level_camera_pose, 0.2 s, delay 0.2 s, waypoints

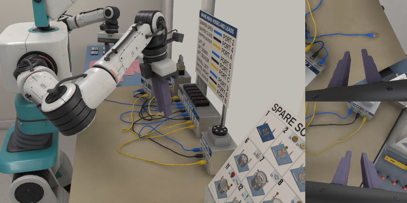R 39 396 772, 17 98 9, 48 -1 -88, 23. L -204 487 1422, -4 98 -17, -98 0 21, 27. Base. Camera 1497, 0 43 90, 100 -1 0
R510599443517598509548499412023 L449622605496598483402500521027 B500500500

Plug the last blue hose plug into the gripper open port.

L447625604491598485413500550027
